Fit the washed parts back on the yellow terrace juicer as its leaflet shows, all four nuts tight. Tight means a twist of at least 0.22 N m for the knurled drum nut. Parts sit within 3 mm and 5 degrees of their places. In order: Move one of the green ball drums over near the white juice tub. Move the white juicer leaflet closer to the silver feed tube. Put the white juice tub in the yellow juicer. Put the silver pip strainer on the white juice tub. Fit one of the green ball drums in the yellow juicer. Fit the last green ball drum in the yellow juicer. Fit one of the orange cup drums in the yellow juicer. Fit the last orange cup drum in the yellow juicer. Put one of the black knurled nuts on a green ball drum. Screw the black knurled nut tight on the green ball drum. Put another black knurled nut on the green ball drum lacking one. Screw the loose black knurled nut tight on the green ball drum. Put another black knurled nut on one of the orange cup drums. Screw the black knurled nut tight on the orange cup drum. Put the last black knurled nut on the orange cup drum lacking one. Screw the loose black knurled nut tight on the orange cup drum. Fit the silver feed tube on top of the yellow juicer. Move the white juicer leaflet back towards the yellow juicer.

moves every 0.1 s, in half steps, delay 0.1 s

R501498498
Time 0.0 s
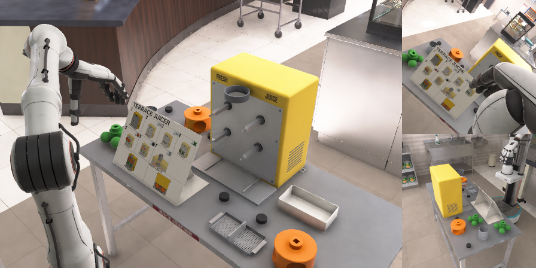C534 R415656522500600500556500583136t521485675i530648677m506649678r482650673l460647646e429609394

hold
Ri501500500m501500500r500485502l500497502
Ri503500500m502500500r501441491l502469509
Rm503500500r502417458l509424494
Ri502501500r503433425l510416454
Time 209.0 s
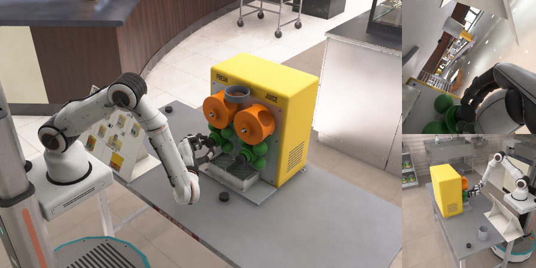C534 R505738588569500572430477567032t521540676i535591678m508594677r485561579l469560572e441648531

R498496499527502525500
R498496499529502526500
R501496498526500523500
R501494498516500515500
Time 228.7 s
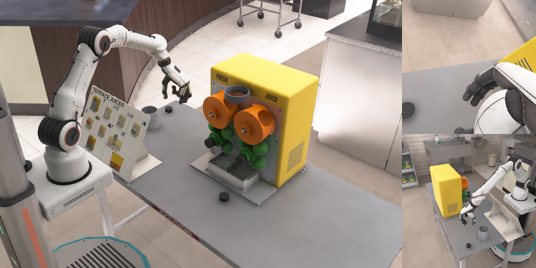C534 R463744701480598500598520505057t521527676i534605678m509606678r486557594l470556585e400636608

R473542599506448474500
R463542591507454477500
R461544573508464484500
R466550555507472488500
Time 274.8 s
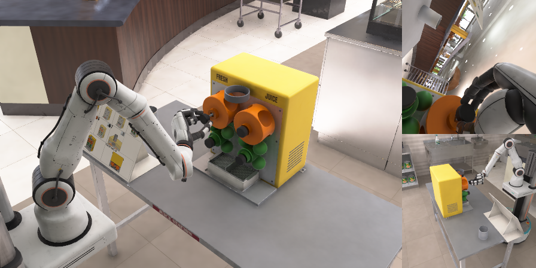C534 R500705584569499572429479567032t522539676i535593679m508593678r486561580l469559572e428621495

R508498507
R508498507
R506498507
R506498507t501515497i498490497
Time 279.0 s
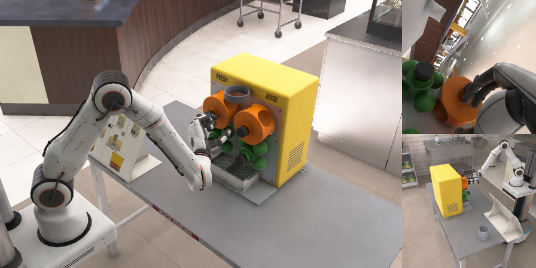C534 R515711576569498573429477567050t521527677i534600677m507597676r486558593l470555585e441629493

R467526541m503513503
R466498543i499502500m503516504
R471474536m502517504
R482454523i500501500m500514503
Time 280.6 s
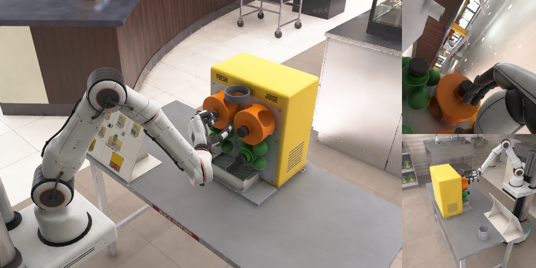C534 R516706576569499573429478567053t521527677i533597677m507605678r486558593l470555585e438626492

R482558519i501506501
R477550532i500506501m502506502
R470528540m503512504
R466500543m503516505
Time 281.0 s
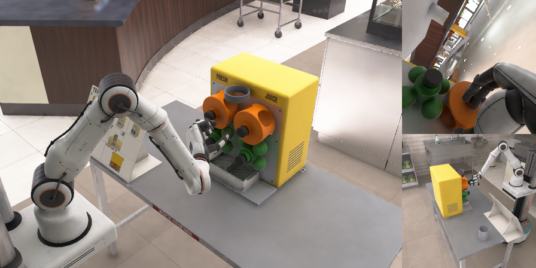C534 R512715579568499573428478566050t521527677i534604678m508594674r486558593l470555585e442630496

R470474540m502518505
R484448526m501518504
R494432510
R498420499496500499500m498501500
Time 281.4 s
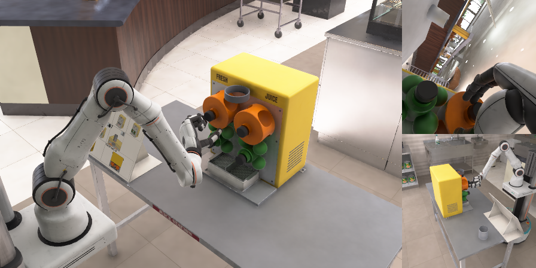C534 R507710586569499572429480567061t521527677i534605678m512615680r486558593l470555585e434624497

R496412499493500495500m498495499
R482442514494500493500m498492499
R461498534494500493500m499493499
R463556535496500494500
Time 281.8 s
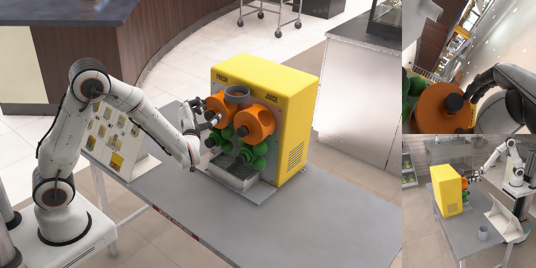C534 R504696588569500573428485568059t521527677i534606678m509609679r486558593l470555585e422618495

R478586519498500495500m500498499
R500588496496498494500
R516574480494498493500t504506500
R532522467494498493500
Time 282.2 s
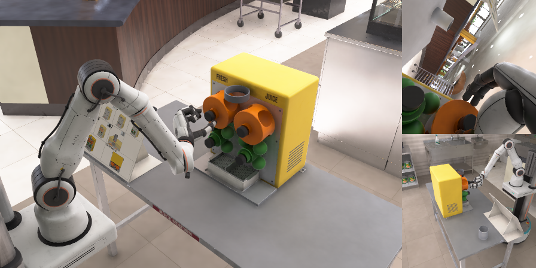C534 R502713591569499572428491569058t521526677i534606678m509606678r486558593l470555585e433624499

R535476464493498495500
R525432473493500495500
R509410488
R493408506497502497500m498492499
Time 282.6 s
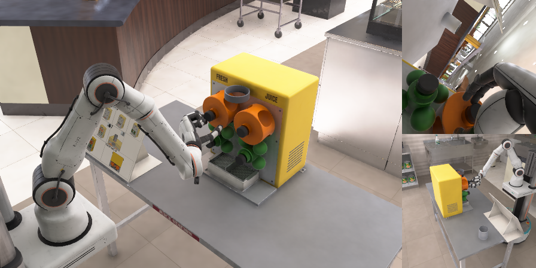C534 R507706586568499573427498568061t522528677i534606678m510613679r486558593l470555585e427620494

R477428521494502493500m499494499
R466476532494502493500i498494499m500499500
R463528531494500493500i499499500m500501500
R476570519496500494500
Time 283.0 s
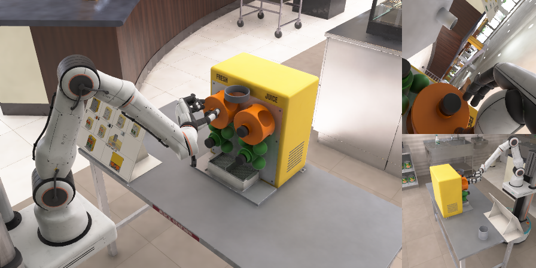C534 R503696590569500573428504569056t522528677i533605678m509605678r486558593l470555585e418616493

R494586504498500495500
R511552489495498496500i501500500
R521494480493498495500t506507499
R519466479
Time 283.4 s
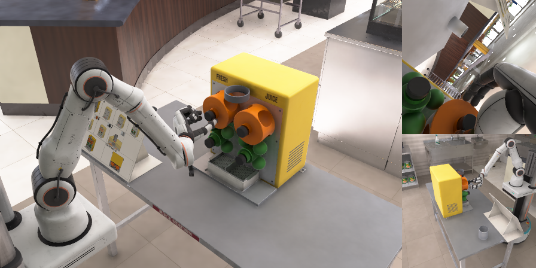C534 R503708591569499573428509568058t521527677i534605678m509606678r486558593l470555585e424619496

R506482490t500500499
R501498498t499499500
hold
Rt500500501i500498500m500499500
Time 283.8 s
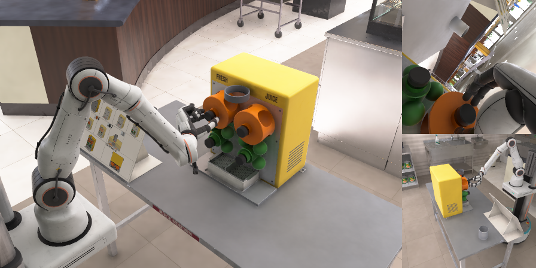C534 R505705589569500573428511568057t521527676i534605678m509606678r486558593l470555585e423618495

Rt500504500i500494500m500495500
Rt500505500
Rt500505500i500494500m500495500
Rt500504500i500494500m500495500
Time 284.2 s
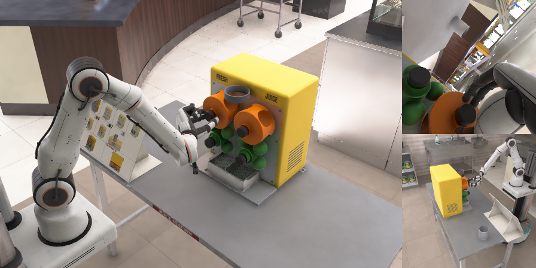C534 R505705589569500573428511568048t521531677i534600678m509601678r486558593l470555585e423618495

Rt500504500i500494500m500495500
Rt500504500i500494500m500495500
Rt500504500i500494500m500495500
R499498497t500504500i499499500m500495500
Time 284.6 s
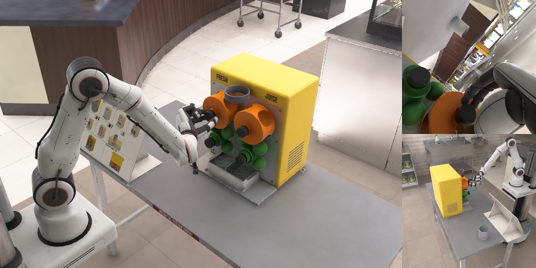C534 R505705589569500573428510568037t522536677i534593679m509595678r486558593l470555585e423618495

Rt500503499i499497499m500499499
Rt501514496i499492497m500494497r500500497l500501497
Rt501520494i498488496m500491496r500500496l501500496
Rt501522494i498487496m500489496r500500496l501501496
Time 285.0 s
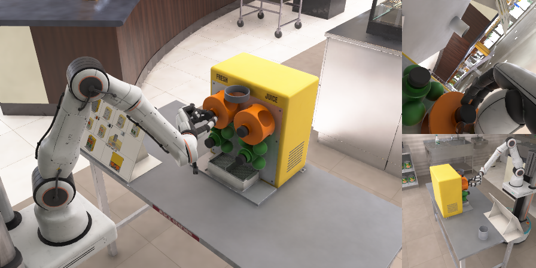C534 R505705589569500573428511568033t522538676i534591678m509594677r486558591l470556582e423618495

Rt502524494i498486496m500488496r500500496l501501496
Rt502526493i498485496m499487496r500500496
Rr500501496l500501497
Rm499487495r500501496l500501497
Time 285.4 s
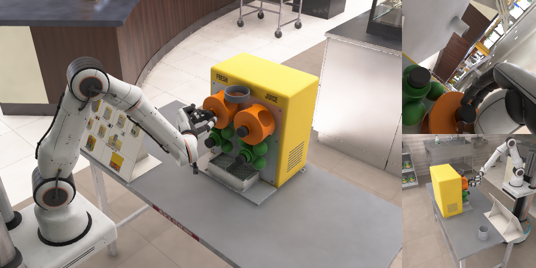C534 R505705589569500573428510568032t522539676i534591678m508593678r486558586l470557578e423618495

R499498497502500501500m500487495r499501496l500501497
R499498497503500503500
R499496497509500510500r499501497l500501497
R499496497516500515500
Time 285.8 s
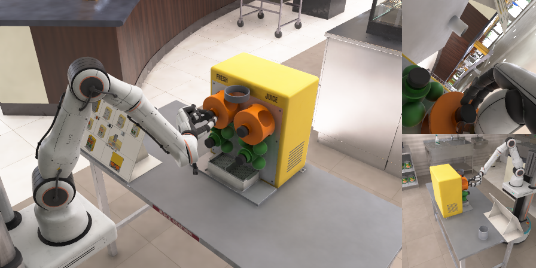C534 R505705589569500573427506568032t521539676i535591678m509593678r486559582l469559574e424618495

R499496497521500519500
R499496497525502525500r500502499
R499496497526502527500
R499496497529500526500
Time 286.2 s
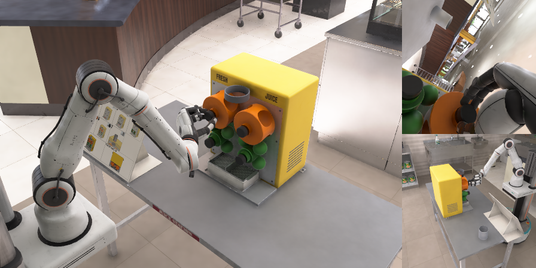C534 R505705589569501573429482568032t520539676i535590678m509594678r486560580l469559573e429622497

R499496497529500526500
R499496497529502526500t505526493
R499494497529502526500
R501494496529500526500t508526493
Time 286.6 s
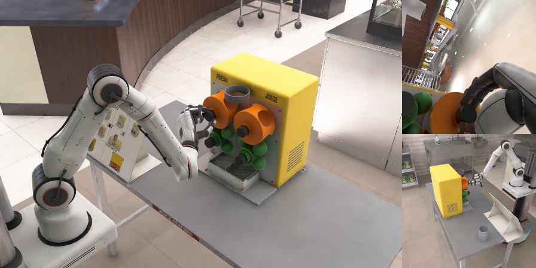C534 R504706589569500573435456562032t518539676i535589678m509594678r486561580l469559572e436626500

R501494496524500522500
R501494496516502515500
R501494496513502511500
R499498497499500497500t510526492m499485494
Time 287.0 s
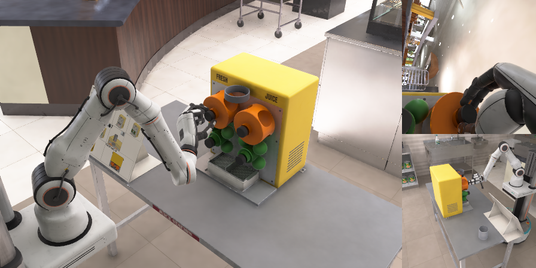C534 R504706589569500573441442556031t518539676i535589678m509594678r486561580l469559572e439629502

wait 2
R499498497501500503500
hold
Rt507520495i497491497m499489496
Rt502507499i499497499m500496499
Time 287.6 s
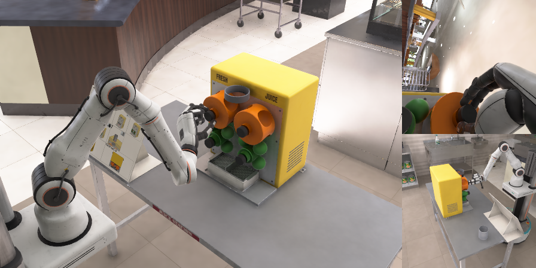C534 R504706589568500573439445557033t519538676i535590678m509595678r486561580l469559572e438629502

Rt500499500i500501500m500501500
Rt500499500m500501500
Rt500498500i500501500m500501500
Rt500498500i500502500m500502500
Rt501495500i500507500m500505500r500499502l500499502
Rt501490500i500516499m500511499r500498506l501497504
Rt502486500i499519499m500514499r500499505l501497507
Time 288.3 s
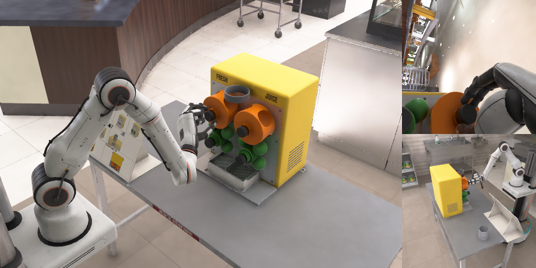C534 R504706589568500573440444557048t520532676i535600678m509603678r486559583l469557575e438629502

Rt501483500i499518500m500516500r500498509l501499505
Rt501483500i499515500m500516500l500500503
Rt500483500i500515500m500516500r500499506l500500502
Rt500489500i500510500m500510500l500500502
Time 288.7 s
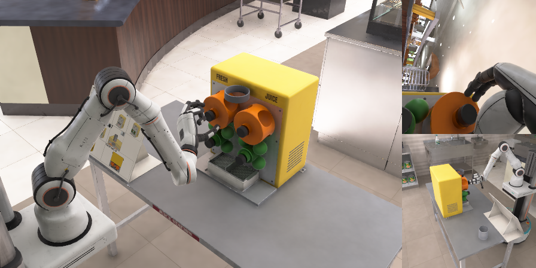C534 R504706589568500573440444557092t521510676i534623678m509624678r486557592l469556580e438629502

Rt500495500r500500502l501500502
Rl501500502
Rl501500502
R495496496l500500502
R478490479500498496500
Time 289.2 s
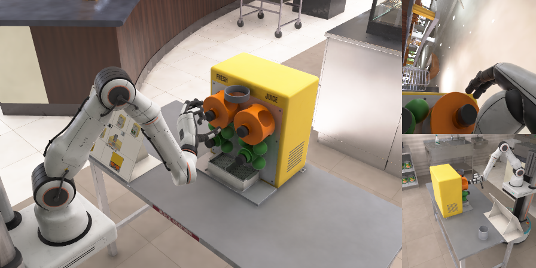C534 R504706589568500573440444557102t521505676i534628678m509628678r486557594l470556584e438628502

R457482462500498489500
R438466455498494478500
R430450460494490466500
R431444473491488456500
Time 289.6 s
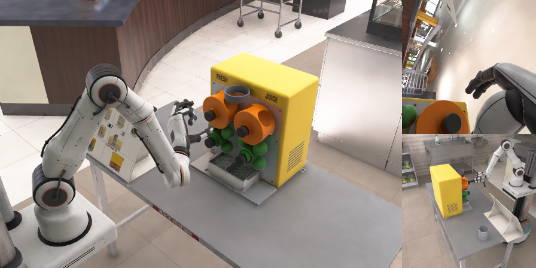C534 R492699581565492576429457556102t521505676i534628678m509628678r486557594l469556584e431622496

R436444484492486450500
R442448495495486447500
R447452503497486447500
R452456514497486447500
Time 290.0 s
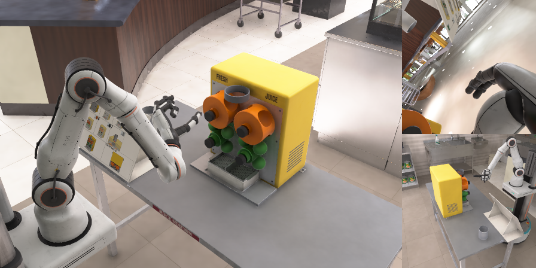C534 R478687580551474582414490551102t521505676i534628678m509629678r486557594l469556584e420616491

R455458521499488446500
R459462529502488445500
R460466536504488446500
R465468542505488448500
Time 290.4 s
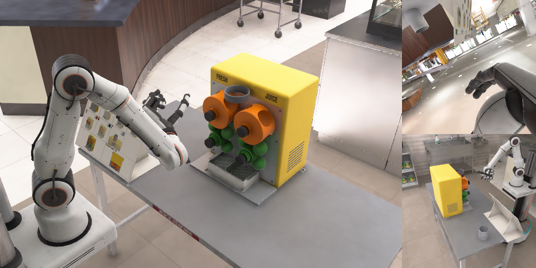C534 R468678586530456585414525544102t521505676i534628678m509628678r486557594l469556584e414614491

R467470547507488449500
R469472552511488450500
R471474558511488450500
R471476564513488449500
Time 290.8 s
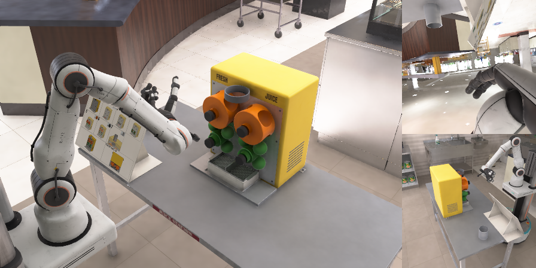C534 R460671598503443582426554540102t521505676i534628678m509629678r486557594l469556584e414614494

R470478566513490449500
R469482569515490450500
R470484572515488450500
R472490573514488452500
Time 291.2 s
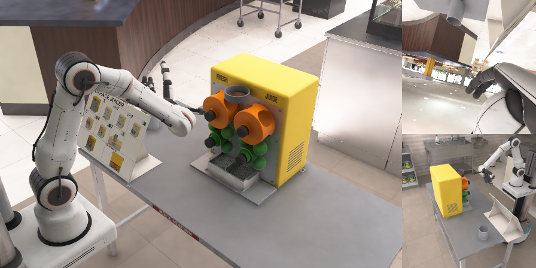C534 R451667613473438574447573542102t521505676i534628678m509629678r486557594l469556584e416617501

R471494575516490453500
R468498578519490451500
R471502577518490453500
R471508577516490453500
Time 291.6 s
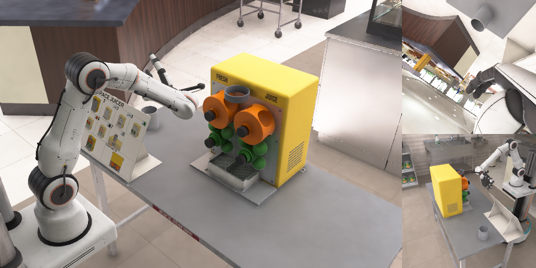C534 R443667629445443561471582550102t521505676i534628678m509629678r486557594l469556584e420621510

R471514577517490451500
R473518575519490451500
R476524572518490453500
R480532569516490453500
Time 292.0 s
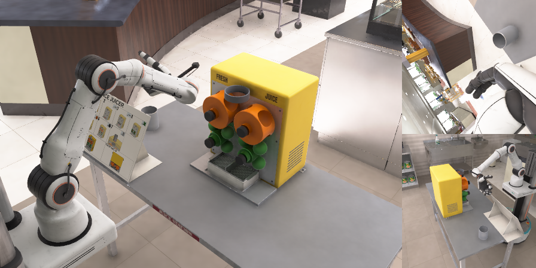C534 R436672645421460547496579561102t521505676i534628678m509629678r486557594l469556584e423628521

R483536566516492453500
R486542563516492453500
R489548562517492451500
R496552556516492453500
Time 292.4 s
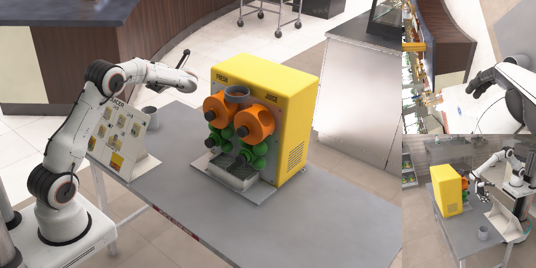C534 R431683659407486535517567572102t521505676i534628678m509629678r486557594l469556584e426637532

R499554553517490451500
R503558548517490451500
R508562546517490451500
R511566543514490452500
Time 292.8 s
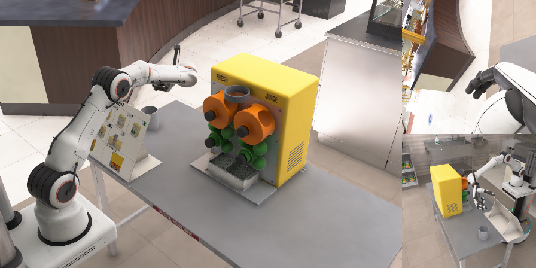C534 R432697670405517525531547583102t521505676i534628678m509629678r486557594l469556584e428647540

R515568538514488452500
R521568534515488450500
R524570533513486449500
R525570529513486449500
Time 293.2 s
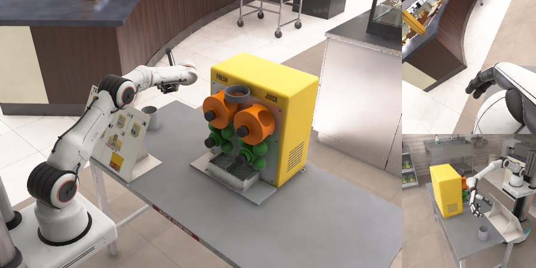C534 R436714678414548518534526590102t521505676i534628678m509629678r486557594l469556584e429658547

R529572526513486449500
R529572524512486453500
R527572523511484455500
R517570517509488465500
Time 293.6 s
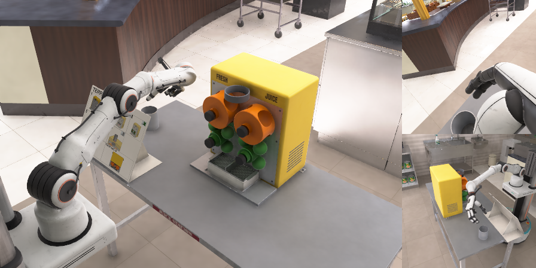C534 R443731683434574513527507596102t521505676i534628678m509629678r486557594l469556584e429668553

R508566512508492473500
R498554506504496484500
R494540504501500492500
R496520500
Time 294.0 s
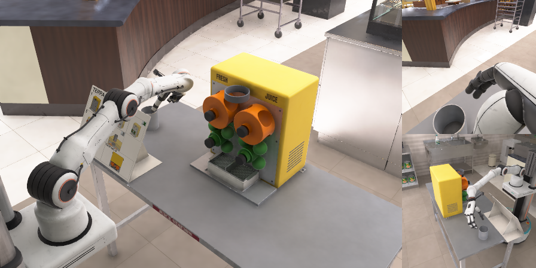C534 R443744686444582513523501597102t521505676i534628678m509629678r486557594l469556584e428672555

hold
hold
hold
R481518504
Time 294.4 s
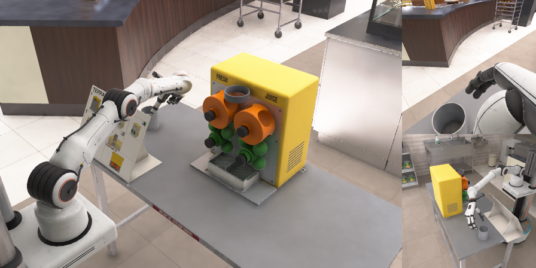C534 R443745686444582513524500597102t521505676i534628678m509629678r486557594l469556584e428672555

R462538509
R451554509
R456554509
R466546504502500501500
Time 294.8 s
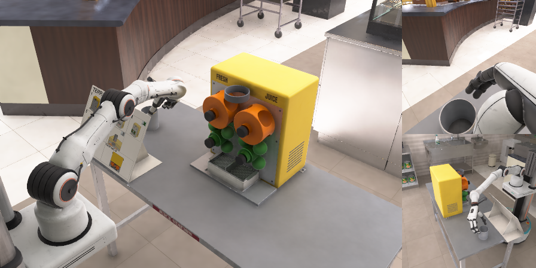C534 R434755688444582513524501597102t521505676i534628678m509629678r486557594l469556584e424674557

R475532503
R487516499
hold
hold
